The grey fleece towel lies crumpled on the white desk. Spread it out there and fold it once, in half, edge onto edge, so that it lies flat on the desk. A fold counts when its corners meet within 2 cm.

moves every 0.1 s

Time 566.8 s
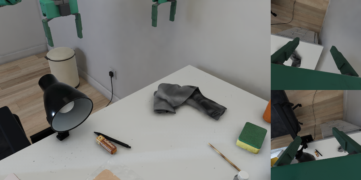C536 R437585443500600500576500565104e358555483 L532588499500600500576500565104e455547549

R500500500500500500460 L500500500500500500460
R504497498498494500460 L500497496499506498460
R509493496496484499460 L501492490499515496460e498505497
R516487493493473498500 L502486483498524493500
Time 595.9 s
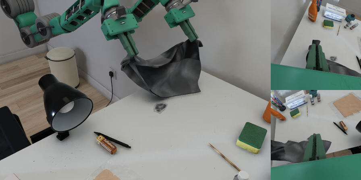C536 R500587412545567441420501440006e405590497 L557587445552567447429500430005e486596545

R465474513 L471473542499500499500
R465474512499500500500 L470472542499500499500
R465474512499500499500 L471473542499500499500
R466475512 L472474541
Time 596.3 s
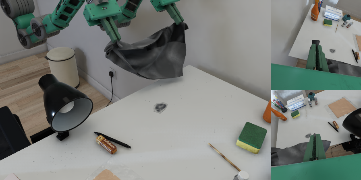C536 R486576417546565439420500440005e398593500 L545576462553565445428500430005e479601555

R470478511499501500500 L475477536500500499500
R476482508499501500500 L480480528
R487489504 L489489516500499499500
L496494507500499500500
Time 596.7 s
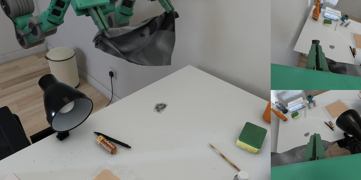C536 R478570420546564438420500441005e393593503 L539570472554564445429500430005e477604557

R500500499500500500500
hold
R500500500
hold
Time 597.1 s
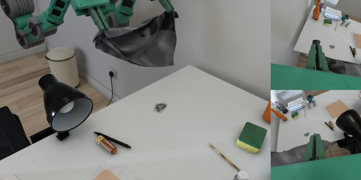C536 R478570420546564438420500440005e393593503 L539570472554564446429500430005e477604557

hold
L500500500
hold
hold
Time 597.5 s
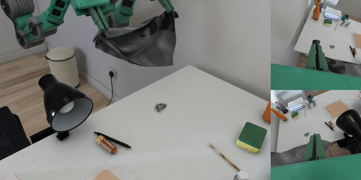C536 R478570420546564438420500440005e394593503 L539570472554564446429500430005e477604557

hold
hold
hold
hold
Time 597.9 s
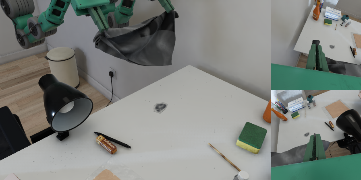C536 R478570420546564438420500440005e394593503 L539570472554564446429500430005e477604557

hold
hold
hold
R496500496e500499500 L504500504e503504499
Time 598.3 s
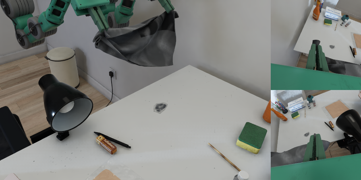C536 R478570420546564438420500440005e394593503 L539570472554564446429500430005e477604557

R492500493e498499499 L507500507e505505499
L507500505
R497499498e502504497 Le502499500
hold
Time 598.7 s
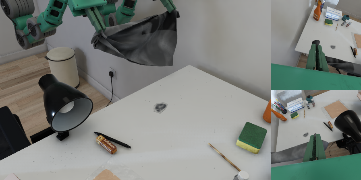C536 R476570419546564439420500440005e393593502 L541570474554565445429500430005e479605557

L500499501
hold
hold
L500501500
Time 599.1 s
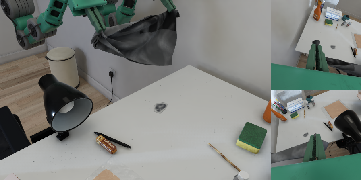C536 R476570419546564439420500440005e393594501 L541570474554564446429500430005e479605557

hold
R498500499 L499500498 B500500501
R494500497500501500500 L497500495500501500500 B500500504
R490500495500502500500 L494500491500502500500 B500500509
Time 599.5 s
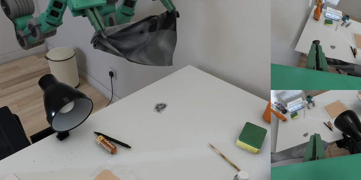C536 R476570418546564439420500440005e393594501 L541570473554564446429500430005e479605557

R486500493500503500500 L491500487500503500500 B500501513
R483500491500504500500 L489500484500504499500 B500502516
R480500490500504500500 L488500482500504499500 B500502518
R477500489500504500500 L486500480500504500500 B500502520
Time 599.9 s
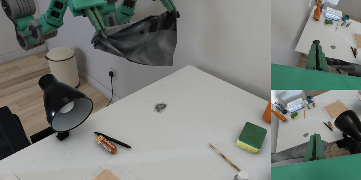C536 R476570419546564439420500440005e394595500 L541570474554564445429500430005e478605558

R475500488500505501500 L484500478500504500500 B500502521
R475500487500505501500 L483499478500505500500 B500502522
R476500488500505500500 L484500478500505500500 B499502522
R476500489500505500500 L485500479500505500500 B499502521
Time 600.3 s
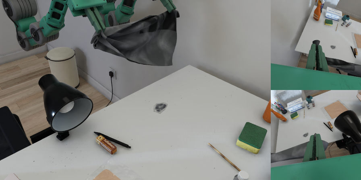C536 R476570418546564438420500441005e396598499 L541570474554564446429500430005e478604559

R478501491500504500500 L486500481500504500500 B500502519
R481500491500503500500 L488500483500504500500 B500502516
R485500492500503500500 L491499486 B500501513
R489499494 L493499490500502500500 B500501510
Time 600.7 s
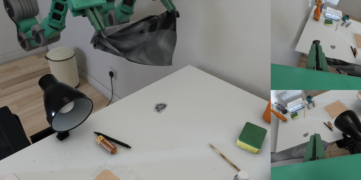C536 R476570419546564439420500440005e397600498 L540570473554564446429500430005e477603560

R493500496 L495501494 B500501507
R497500498500501500500 L499501497500501500500
L500500500
hold
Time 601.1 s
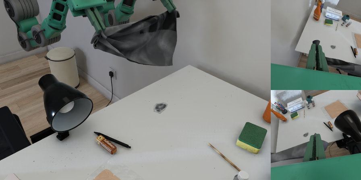C536 R476570419546564438420500441005e398600497 L541570474554564446429500430005e477602561

hold
hold
L501500500
hold
hold
L500500500
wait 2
R501514502e500501500 L500514501e500513501
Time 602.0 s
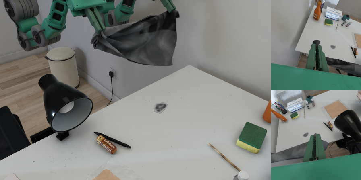C536 R476570419546564438420500441005e398600497 L541570474554564446429500430005e477602561

R503529503501500501500e497507504 L501530502501500501500e499524504
R505545503502500502500 L503546503
R507549502 L506549501501500501500
R513549493501500501500 L512548491502500501500
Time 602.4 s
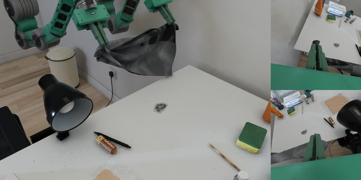C536 R478585419545566440420500440005e395607501 L542586474553566446429500430005e476613564

R519543483 L518542481501500501500
R526537471 L525537471
R529534466 L529535467
R530535465 L530533466
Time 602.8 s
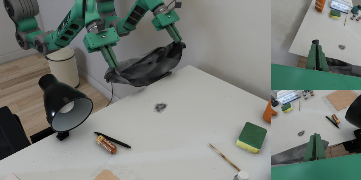C536 R487602410544567440420500441005e398612497 L550602464552567447429500430005e479617562

R529536467 L530532467
R529537468 L529532468
R527535468 L527531469
R525533470 L525528471
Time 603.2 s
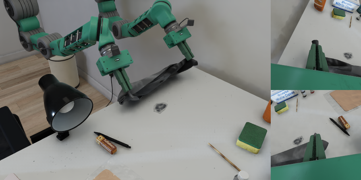C536 R497615398544567440420500441005e404612491 L561613453552567447429500430005e484616555

R523531473 L524524473
R522528475 L522520475
R520525477 L520518477
R517521480 L517515480
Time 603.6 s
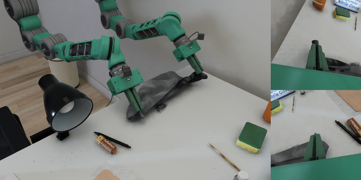C536 R506627387544567440420500441005e410610485 L570623442552567447429500430005e489613549

R513517484500500500539 L514512484
R508509491 L508506491
hold
R500500500
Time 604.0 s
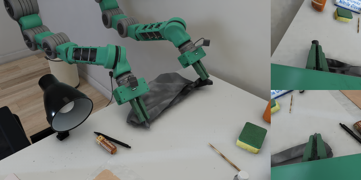C536 R511633382544567440420500440012e413607482 L575627437552567447429500430005e491610546

Re501517499
Re501516499 L500500500
hold
hold
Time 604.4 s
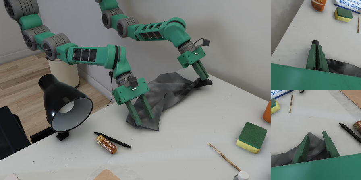C536 R511633382544567440420500441044e413609482 L574627437552567447429500430005e491610546

R499499501e501511499 Le500499500
R498490502
R497479503
R496466504502499501500
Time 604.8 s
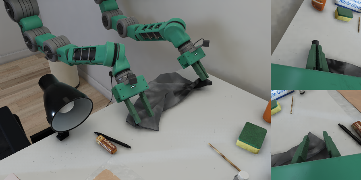C536 R510629383544567440420500441044e413610481 L574627437552567447429500430005e491610547

R495464506504498503500
R494465507505498504500
R494472507506498505500
R496484505505498504500
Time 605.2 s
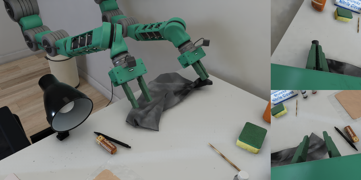C536 R508616385542572446421500438044e415602479 L574627437552567447429500430005e491610547

hold
hold
hold
hold
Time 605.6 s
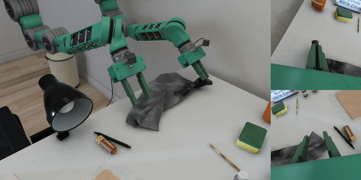C536 R507614386542574448422500438044e415600479 L574627437552567447429500430005e491610547

hold
R501500500
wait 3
R507511499501501501500
R514523498503502502500
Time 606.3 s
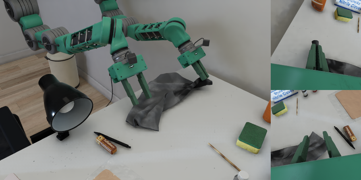C536 R508615386541575448422500438044e416600478 L574627437552567447429500430005e491610547

R521534497504503503500
R523536496504503503500
R520537497504503503500
R515532498503502502500
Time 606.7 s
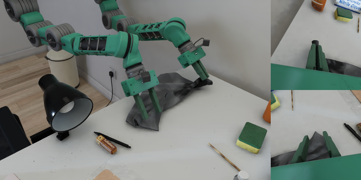C536 R517629384536580451419500441044e423594476 L574627437552567447429500430005e491610547

R509526499502501501500
R504521500
R501517500
R500513500
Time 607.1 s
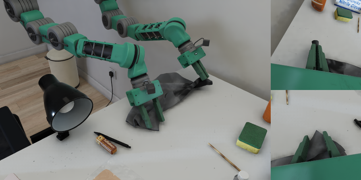C536 R519638384534581452419500442044e425594475 L574627437552567447429500430005e491610547

R500508500
hold
hold
R499508501501500501500
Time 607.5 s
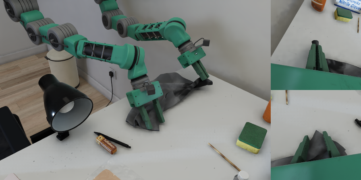C536 R519639384535580451419500442043e424594475 L574627437552567447429500430005e491610547

hold
hold
hold
R499505501
R499504501501500500490
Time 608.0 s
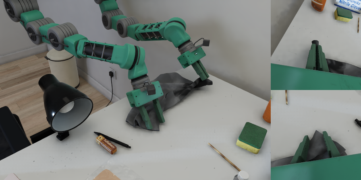C536 R519639384534580451419500442044e425594475 L574627437552567447429500430005e491610547

R499504501501500500490
R499504501501500500490
hold
R499503501500500500490
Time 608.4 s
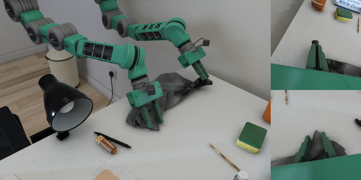C536 R519639384534581452419500442033e425594475 L574627437552567447429500430005e491610547

R499502501500500500490
R499503501501500500490
R499503501501500501490
hold
